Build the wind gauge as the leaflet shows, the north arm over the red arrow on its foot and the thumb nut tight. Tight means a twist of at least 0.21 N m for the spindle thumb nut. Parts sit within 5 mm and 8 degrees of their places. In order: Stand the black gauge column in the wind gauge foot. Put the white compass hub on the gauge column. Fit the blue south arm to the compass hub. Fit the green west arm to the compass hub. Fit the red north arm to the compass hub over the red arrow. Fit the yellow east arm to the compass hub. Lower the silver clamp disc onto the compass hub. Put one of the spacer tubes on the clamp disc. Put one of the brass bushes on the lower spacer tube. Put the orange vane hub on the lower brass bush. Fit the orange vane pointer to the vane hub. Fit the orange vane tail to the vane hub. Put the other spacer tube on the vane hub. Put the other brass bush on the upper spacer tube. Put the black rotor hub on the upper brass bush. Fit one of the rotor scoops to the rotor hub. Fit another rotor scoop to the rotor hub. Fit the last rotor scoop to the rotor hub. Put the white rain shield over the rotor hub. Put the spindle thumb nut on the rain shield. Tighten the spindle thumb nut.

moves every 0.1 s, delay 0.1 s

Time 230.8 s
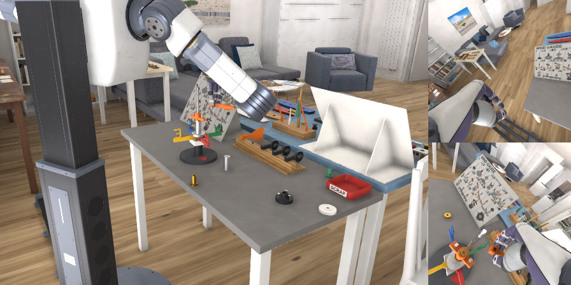C522 R501590592499600503551498586010t515534624i524560626m507558625r490543556l478541551e533565500 L371523649514599498487500401000t515462625i516444626m506456574r490460566l478461559e292496583

R473514491498520497500
R486518496498509498500
R496515499t501513496i499493498m499495497r500501499
Rt501510497i499495498m499496498
hold
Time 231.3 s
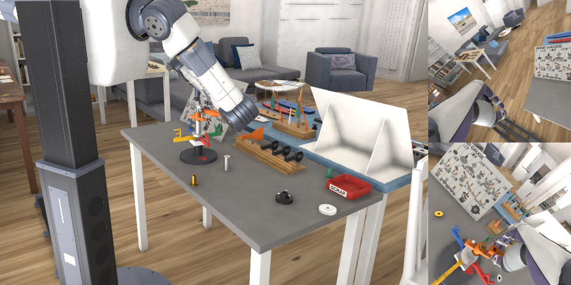C522 R492596588503600501570497572010t515534624i524560626m506558625r490543556l478541551e521576507 L371523649514599498487500401000t515462625i516444626m506456574r490460566l478461559e292496584

R499500500500500500500
hold
hold
hold
R500502500498499501500
R500504501497497501500
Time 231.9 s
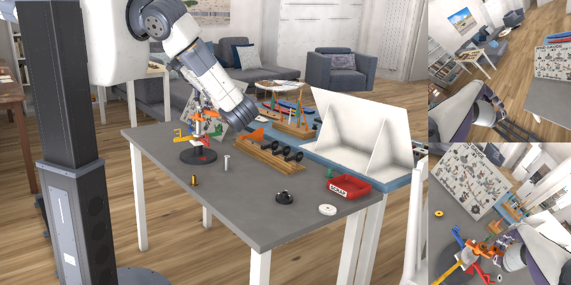C522 R492596588503600501570497572010t515534624i524560625m506558625r490543556l478541551e521576507 L371523649514599498487500401000t515462625i516444626m506456574r490460566l478461559e292496583

R500503501
R500502500
R500502500
R500503500
R500503500e503498499
